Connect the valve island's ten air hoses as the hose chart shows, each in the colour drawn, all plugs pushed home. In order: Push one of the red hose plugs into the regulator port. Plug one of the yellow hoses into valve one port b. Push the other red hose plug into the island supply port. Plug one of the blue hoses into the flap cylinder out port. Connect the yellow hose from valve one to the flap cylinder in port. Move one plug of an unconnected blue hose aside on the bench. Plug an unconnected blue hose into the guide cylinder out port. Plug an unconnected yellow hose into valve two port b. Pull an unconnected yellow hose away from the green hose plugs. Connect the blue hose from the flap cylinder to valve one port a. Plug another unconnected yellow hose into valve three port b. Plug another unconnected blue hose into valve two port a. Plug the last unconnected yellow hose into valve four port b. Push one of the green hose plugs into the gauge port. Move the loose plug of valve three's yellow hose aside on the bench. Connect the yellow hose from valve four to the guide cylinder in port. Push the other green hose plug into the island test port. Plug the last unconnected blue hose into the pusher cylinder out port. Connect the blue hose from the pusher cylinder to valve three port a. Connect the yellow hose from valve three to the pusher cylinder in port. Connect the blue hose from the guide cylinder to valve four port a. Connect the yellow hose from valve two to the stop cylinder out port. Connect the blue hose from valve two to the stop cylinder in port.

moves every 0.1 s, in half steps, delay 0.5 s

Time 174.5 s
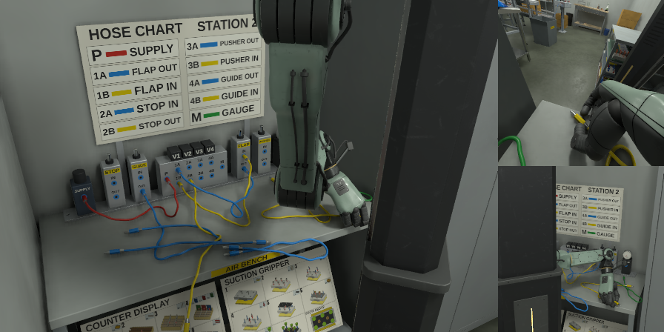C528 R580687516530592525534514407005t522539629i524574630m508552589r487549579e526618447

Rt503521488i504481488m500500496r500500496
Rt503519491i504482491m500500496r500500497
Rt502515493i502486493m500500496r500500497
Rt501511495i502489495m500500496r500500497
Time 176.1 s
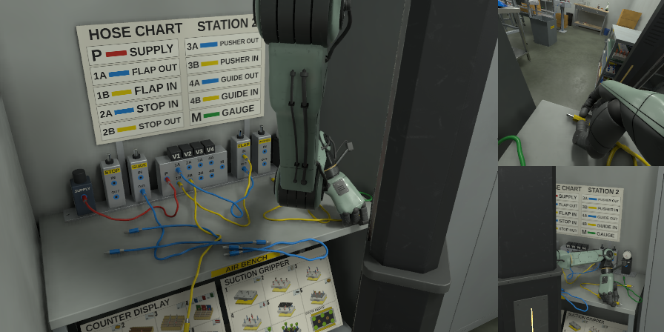C528 R580687516530592525534514407000t522544628i525568630m508554575r487551567e526618447

R465404505508478486500t503515492i503485491m500500501r500500501
R449410508510474487500t503518490i504483489
R433420512510470490500t503520488i504481487
R414436518509464492500t504523486i504479485
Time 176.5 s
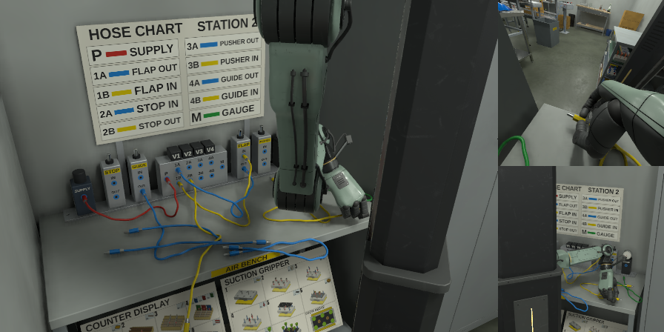C528 R578677516531591527539514409000t522544628i524568630m508555574r487552566e524619444

R400450521508460493500t504524485i505478484m500499501
R394458525508458498500
R392462524507458500500
R389470524506458501500
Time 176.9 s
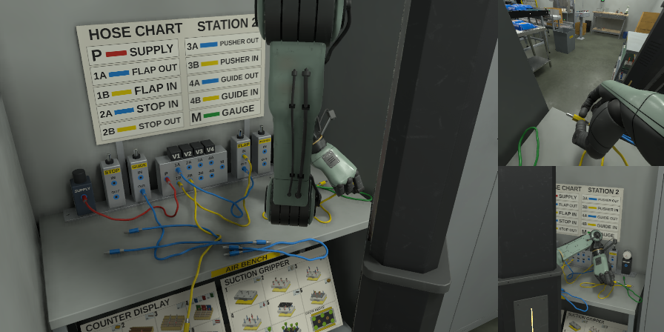C528 R567657518532586540557516419000t522544628i525568630m508555575r486552566e518622435

R388478526505456503500
R387490528502454504500
R387498528500452504500
R386504530499452506500
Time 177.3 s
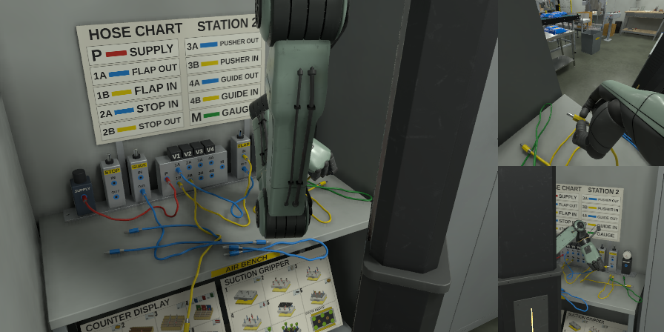C528 R544647524520582553579518441000t522544628i525568630m508554575r486552567e514623427

R388510530496452507500
R391524530492452507500
R391536530490454506500
R395546530488454505500
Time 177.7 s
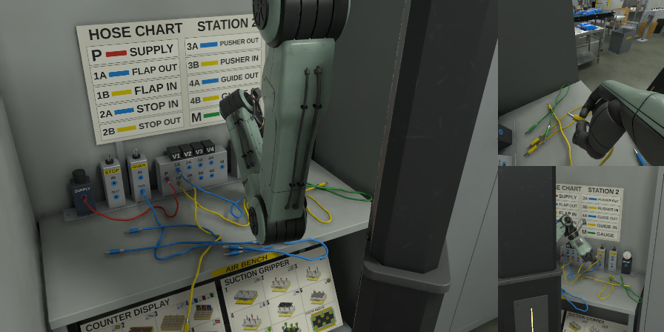C528 R519644530500582558593520471000t522544628i525568630m508554575r486552567e512624425

R401552529485454505500
R417560524485460503500
R433566521482464499500
R448572519480468498500
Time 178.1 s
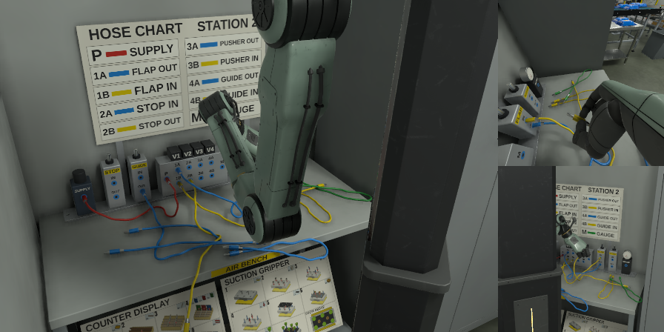C528 R494649536479584549597523503000t522544628i525568630m508554576r486552567e508623428

R461572519482472499500
R471560523488480498500
R476544526492488498500
R482526524496494500500
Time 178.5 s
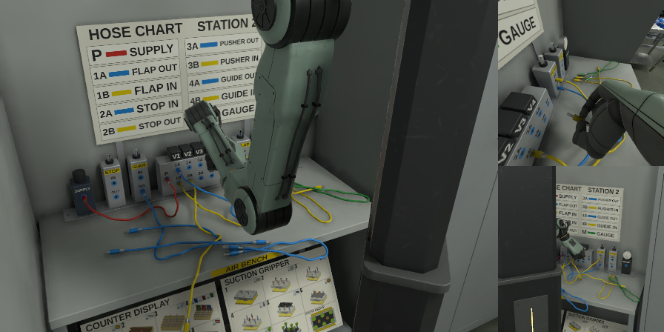C528 R475662540466589530592526529000t522544628i525568630m508554576r486552567e504621435

R489512519
R494504510
R498502503t505522487i505479485
Rt504518490i504482488m500501499r500500499
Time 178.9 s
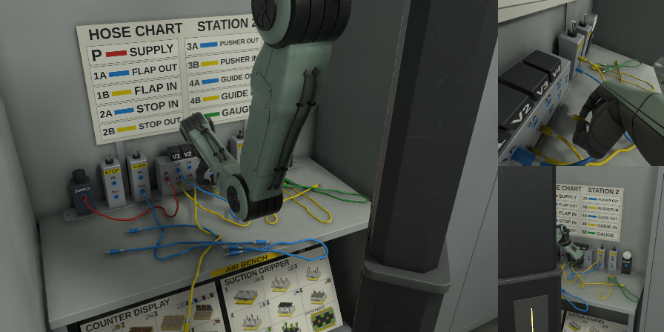C528 R468676545464592514587527540000t522544628i525568630m508554576r486552567e500619443

Rt503514493i503486491m500501497r500501498
Rt503510496i502490494m500501498r500501499
Rt503509496
Rm500500502r500500501
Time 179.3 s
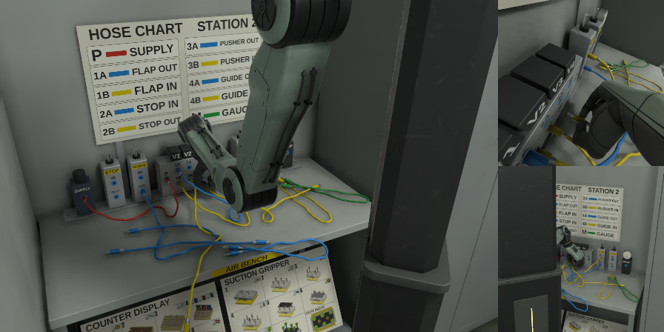C528 R466678547464592514587528541000t522544628i525568630m508554576r486552567e499617446

hold
hold
hold
hold
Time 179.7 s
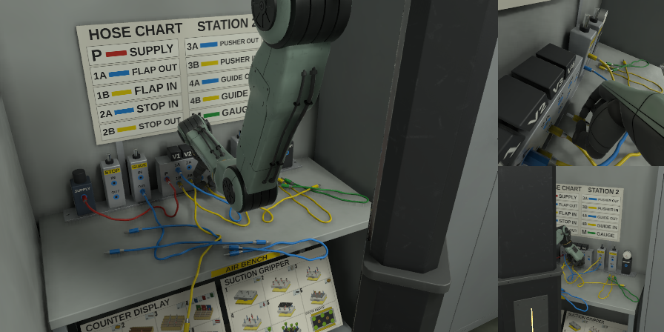C528 R466678547464592514587528541000t523543628i525568630m508555573r487553566e499617446

R498498508502500497500
R494496515504500493500
R493494517
R495498513501500498500
R495500513
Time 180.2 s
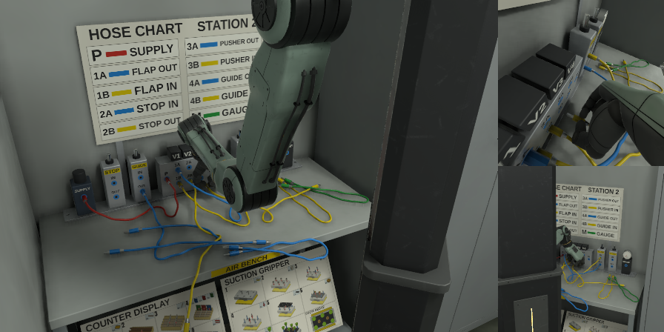C528 R466678547464592514587528541000t523543628i525568630m508555575r487553566e499617446

R495500513
R492498514
R490498513
R489498515t503513494i503488492m500499501r500499501
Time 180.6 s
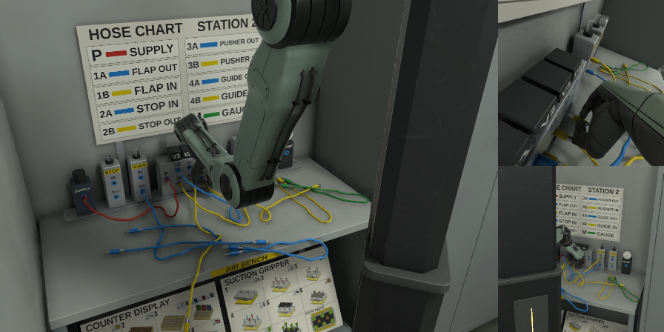C528 R465677551467593515588524541000t523543628i525568630m508555575r487553566e497616448

R487496518t503515492i503485490
R486496517t503518490i503482488
R482494520t504519489i502479486
R481494521t506522487i503477483
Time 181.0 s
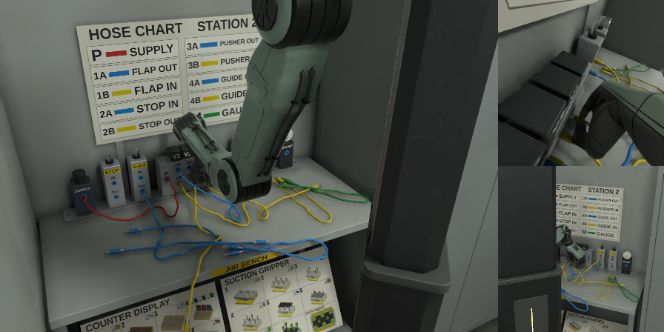C528 R464677553467593515588524541000t523543628i525568630m508555575r487553566e496614451

R480492523t507523486
R481492521t506523485i505477484
hold
hold
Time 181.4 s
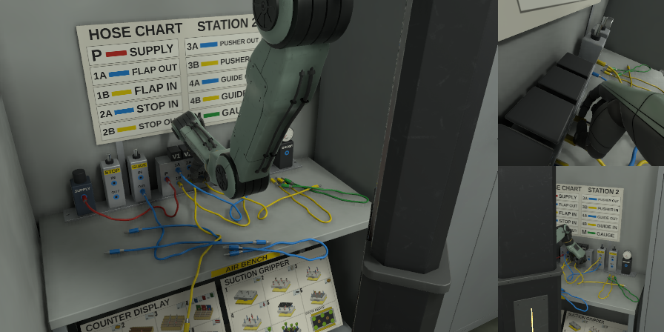C528 R463677555467593515588524540000t520544627i526569630m508554576r487552567e494613454

hold
R495496504
R502500497500500500500t505517490i504481488
R503500495t501506497i501493497
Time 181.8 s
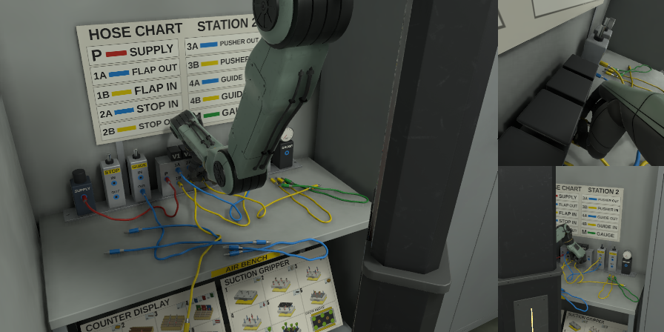C528 R462677556467593515588524540000t520545627i524569630m508554576r487552567e494612455

Rt499500500i500501500
Rt499499500
Ri500501500
R499500497t500498500i500501500
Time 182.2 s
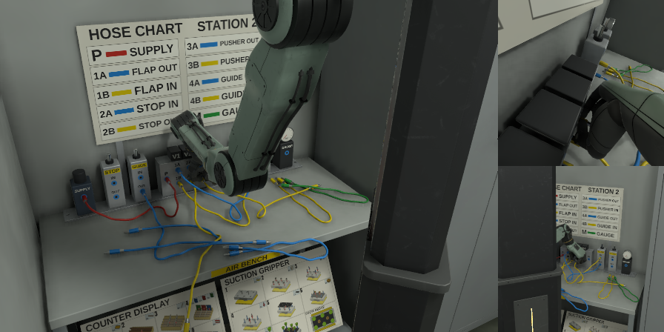C528 R462677556467593516588524540000t520545627i524569631m508554576r487552567e494613454

Rt500496500i500503500
hold
Ri499503500
Rt501499500i500501499m500499505r500498504
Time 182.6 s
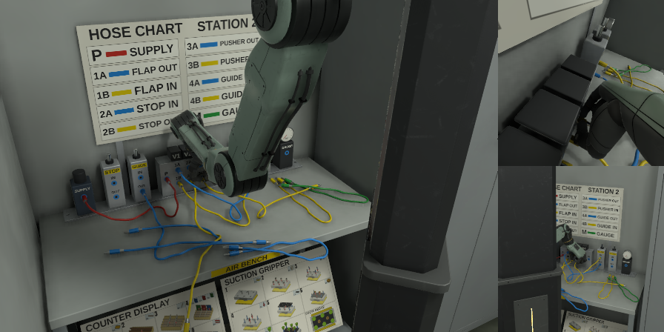C528 R462677555467593515588524540000t520544628i524571631m508554576r487552567e494613454

Rt502499501m500500507r500499506
R501492498i500499500m500500507r500499506
R500482496t501499501i499500501m500500507r500499507
R501466487499496497500m500499506r500499506
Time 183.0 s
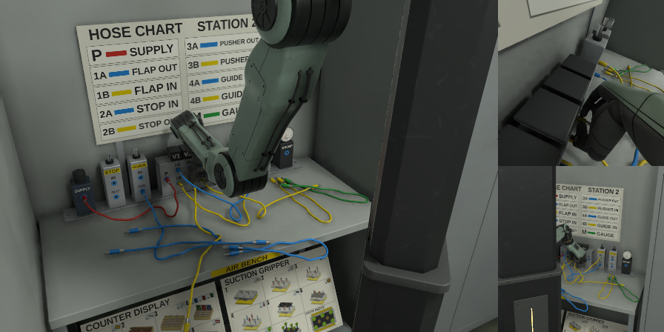C528 R462677555467593515588524540005t520540628i524574631m508554576r487552567e494613454

R498450476499492497500m500500503r500499505
R491438460502486497500m500500502
R482434446502478497500i500500499m500500502
R468446431503468495500
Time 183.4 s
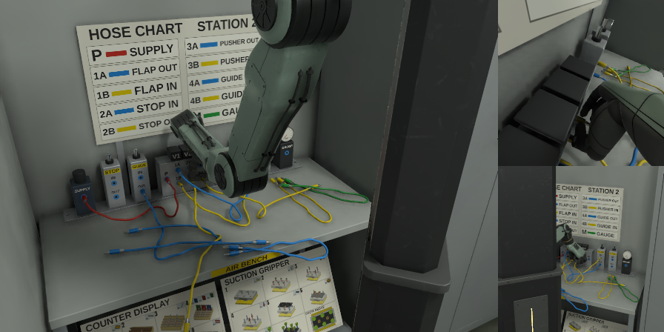C528 R462675555467593515588524540006t522539629i524574631m508553585r487550575e494613453

R453462420505458491500
R440482415507450492500
R431496412508444493500
R427502410508442493500
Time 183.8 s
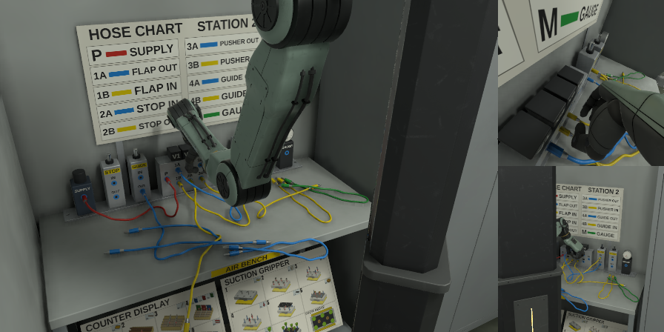C528 R461662547468594513584521550006t522538629i524574631m508553589r487549580e496617446

R429502411510444494500
R433506416511446497500
R438516423508450498500
R449534436507460500500
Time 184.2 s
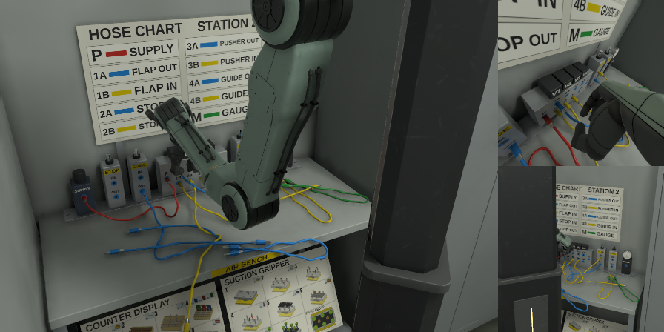C528 R448657528471595507562513578006t522538629i524574630m508552590r487549580e500621432

R462552450506470501500
R474564465503480502500
R483566474502486501500
R489552482502490501500
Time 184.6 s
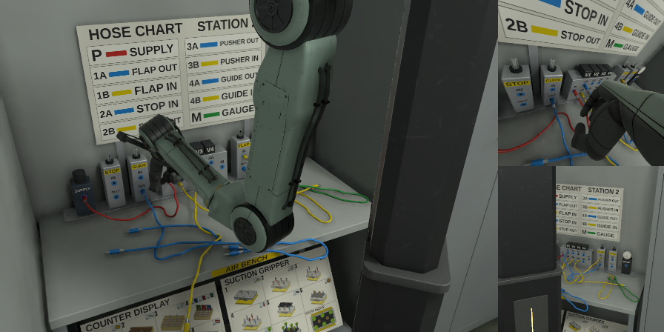C528 R434658510474596504527504596006t522538629i524574630m508552590r487549580e506624420

R495534488
R497516494
hold
hold
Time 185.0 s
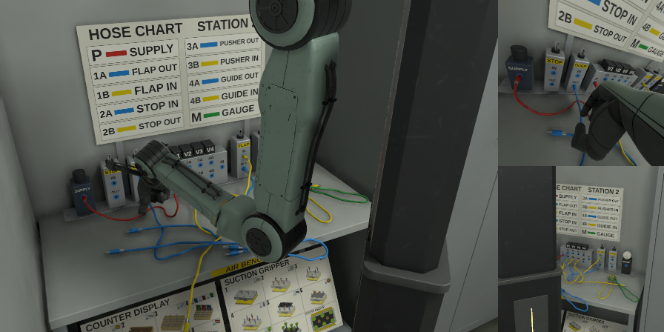C528 R427671501473596502510500599006t522538629i524574630m508552590r487549580e511625415

hold
R492510502500490500500t500501500i500499500
R482520503501482498500
R472530505499476497500
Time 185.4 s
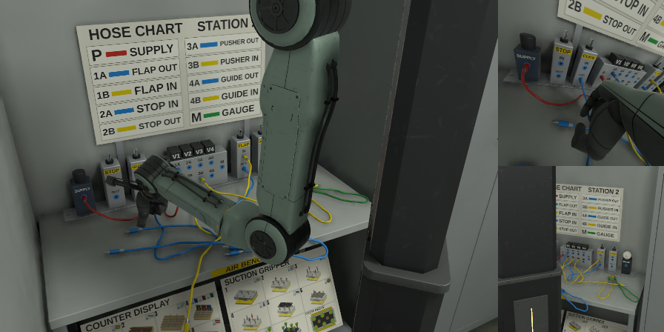C528 R426675499473596502508500600006t522538629i524574630m508552590r487549580e511625414

R469534505499474497500
R477532503501480498500
R488526500500488500500
R496520500
R500514500
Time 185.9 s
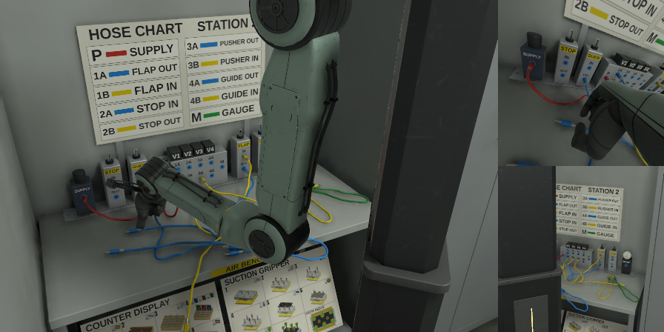C528 R424678500474597500499500600005t522539629i524574630m508552590r487549580e510624416

hold
hold
hold
Rt500503500i500497500
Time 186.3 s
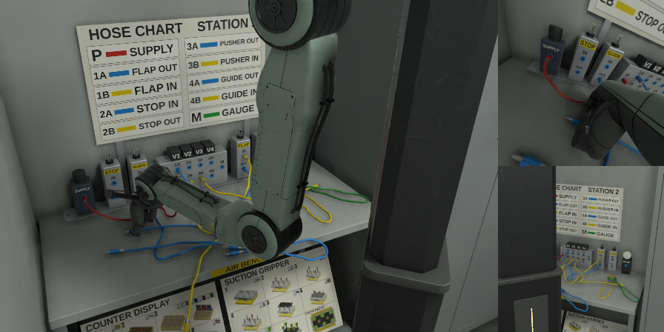C528 R419685500475597496486500599005t522539629i524574630m508552590r487549580e508624418

Rt500504500i500495500
R500502500t500504500
Rt500504500i500495500
Rt501504498i501495498m500500499r500500499
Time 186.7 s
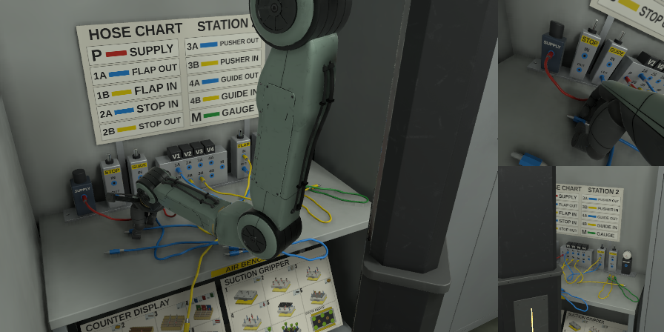C528 R419686500475597496486500599005t522539629i524574630m508552590r487549580e508624418

Rt502514492i503486492m500500497r500500497
Rt504523485i505478485m500499496r500500496
Rt504525484i505476483m500500496
Rt504526483i505475482m500500496r500500497
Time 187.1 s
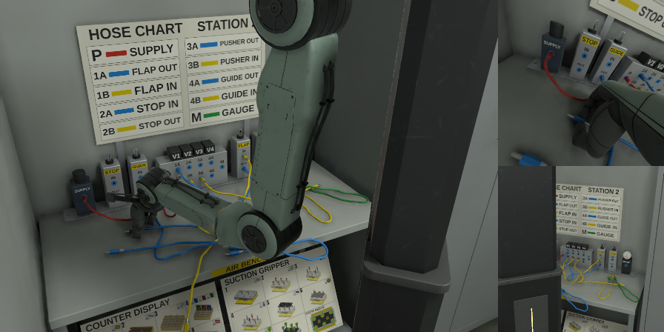C528 R419687500475597496486500599000t522542629i524570631m508552590r487549580e508624418

Rt504522486i505478485m500500496r500500497
Rt503519489i504481488m500500496r500500497
Rt502514492i503485491m500500496r500501497
Rt502512494i503487493m500500496r500501497
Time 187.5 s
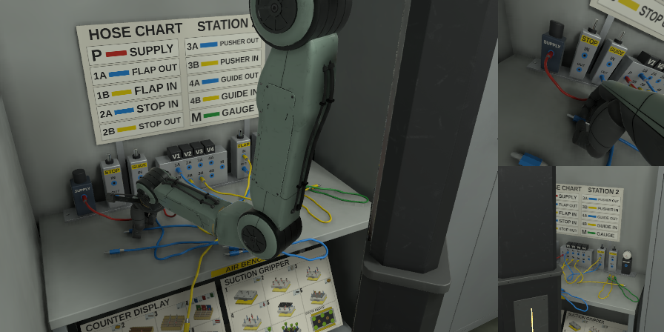C528 R419687500475597496486500599000t522544628i525569631m508552586r487549576e508624418

R500494500m500500496r500501497
R500486500
R503468502500502500500m500501498r500501497
R506444506500506500500
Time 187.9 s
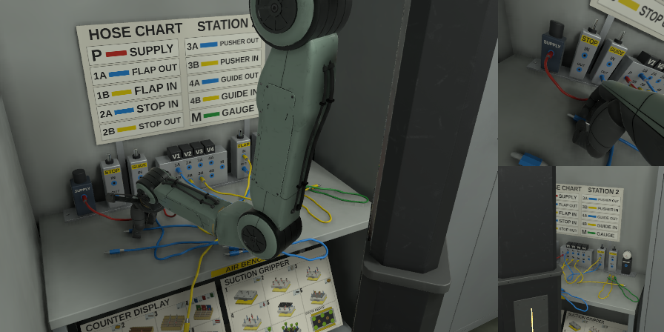C528 R419687500475597496486500599000t522544628i524569631m508552581r487549573e508624418

R514420512498512499500t501513493i500486492m500501499r500501498
R521402519496516500500t502516491i501483490
R530406529493524500500t503519489i503481488
R540424539491536500500t504521487i505479486
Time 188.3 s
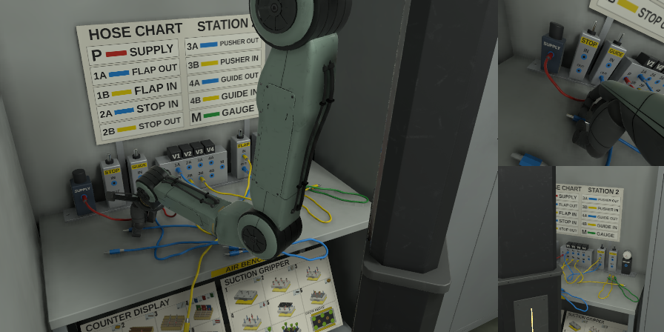C528 R420684500475597496486500599000t523544629i527569631m508552577r487550569e508624418

R550450549488548500500t504523485i505477484
R560476557487558502500t504526483i506475482
R566492561486564504500
R572498564487568506500
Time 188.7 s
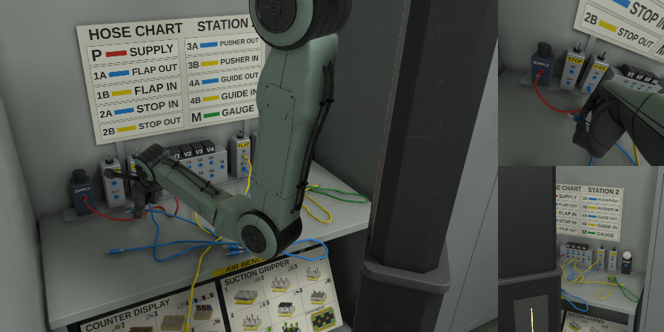C528 R423666504474597497497502600000t522544628i524569631m508554575r487551567e507624419

R572502564489568507500
R570504563489566507500
R565510560491562508500
R560520557493554508500
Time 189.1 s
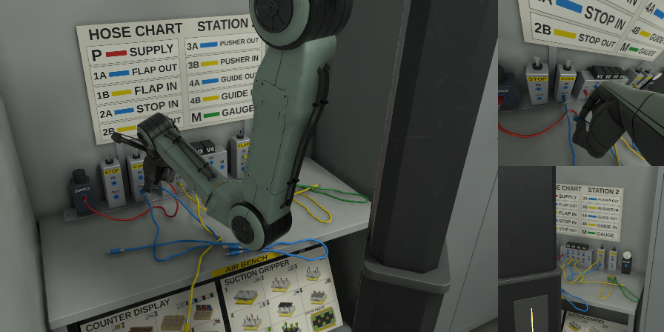C528 R435657515471596499534511593000t522544628i524569631m508554575r487551567e502623426

R546528552497542505500
R526532547499526502500
R509526540500514500500
R499518527500506500500
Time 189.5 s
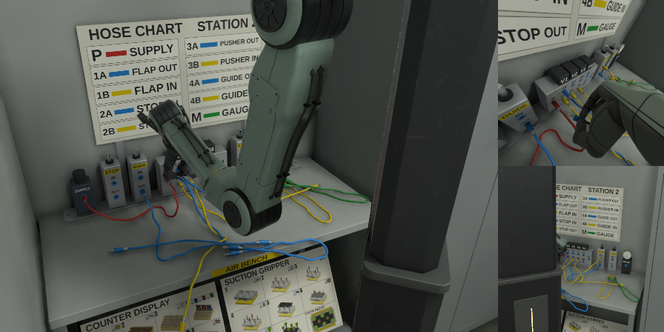C528 R448657527466594506570521569000t522545628i524569631m508554575r487551567e499621433

R494508515
R496502507
Rt504524485i506476483r500501500
Rt503520488i505479486m500501499r500501499
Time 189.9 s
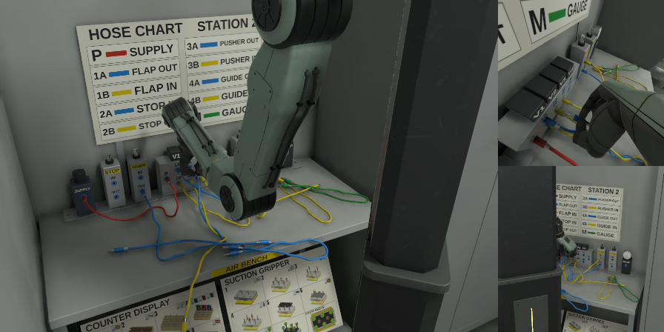C528 R458664540464592514587528542000t522545628i524569631m508554575r487551567e497618444

R500498500t502516491i504483489m500501498r499501498
Rt502512494i503486492
Ri503487492r499500500
Rm500500501r500500501
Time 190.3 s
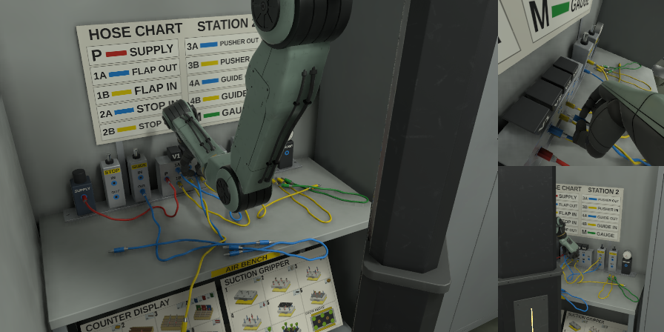C528 R457665543464592514587528540000t522545628i524569631m508554575r487551567e496617445

hold
hold
hold
R498500508500504496500
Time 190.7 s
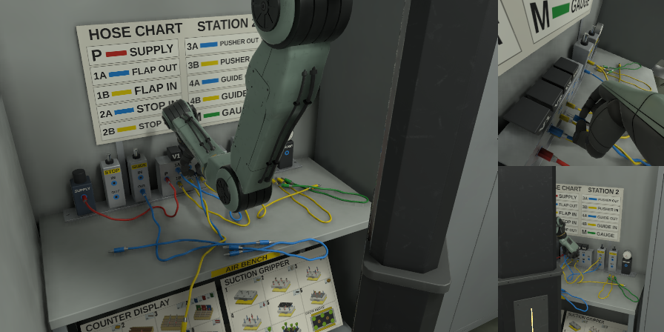C528 R457665543464592514587528540000t522544629i525568631m508555574r486552565e496617445

R494502515502508492500
R491502516t501513493i501486492m500499501r500499501
R494500515
R495496513500502500500i502486491
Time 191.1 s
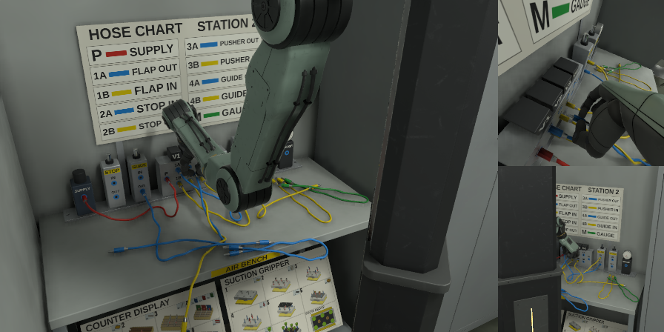C528 R457665543464592514587528540000t523544629i526568631m508555575r486552566e496617445

R495496513t502513493
R492496514t502512494i501487492
R488494516t504515491i497485490
R487496518t506518490i496484490
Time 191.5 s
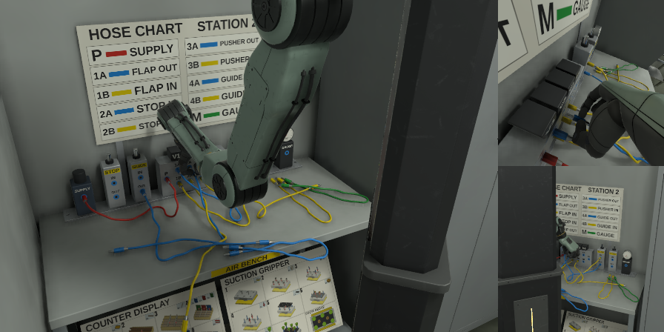C528 R456666546468593516590524538000t522544629i525568631m508554575r486552567e493615449

R487496518t508520488i501481487
R486494520t509523487i505478484
R483492525t510524485i505476482
R482492527t509525484i505475481
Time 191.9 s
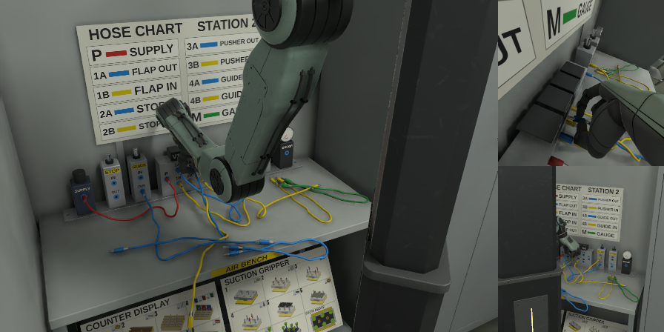C528 R455665549468593516590524536000t519544629i530567630m508554576r486551567e491613451

R480492528t510524485
hold
hold
hold
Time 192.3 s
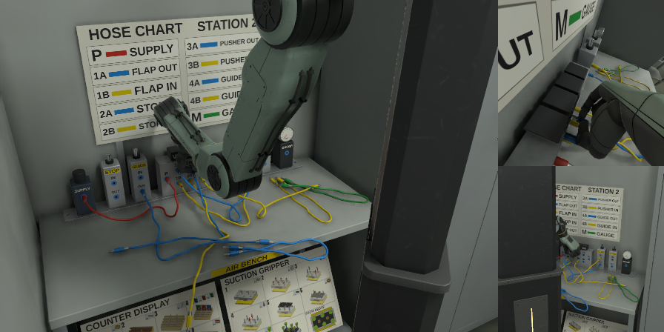C528 R454665550469594516590524536000t517545627i525569631m508554576r486551567e490612453

R489494515500498500500
hold
hold
hold
